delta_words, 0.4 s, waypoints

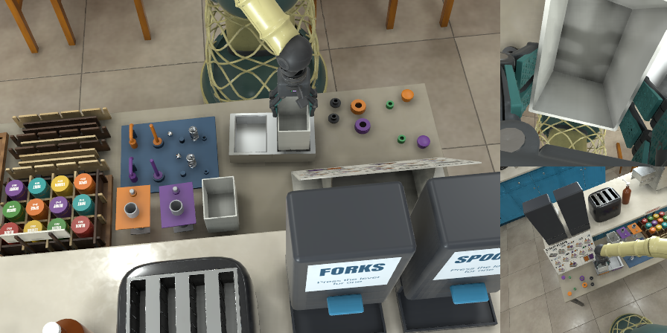R 43 1345 863, 0 100 -1, -100 0 1, 84. Camera 2289, -5 89 45, 100 5 0

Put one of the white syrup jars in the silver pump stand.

R down 35 near 1 tipaway 0 close 8
